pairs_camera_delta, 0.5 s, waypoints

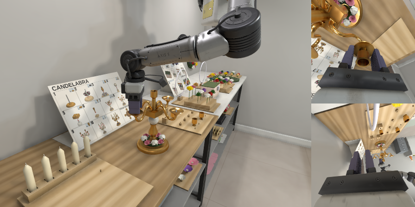R 134 -290 1303, -31 93 -18, 85 19 -48, 15. L -74 14 692, -1 93 37, -7 36 -93, 46. Base. Camera 473, 2 -94 -34

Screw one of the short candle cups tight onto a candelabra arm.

R: position x=+0 y=+0 z=+0 | L: position x=+0 y=+0 z=-1 grip=-11 | base forward=+0 left=+0 turn_left=+0.0
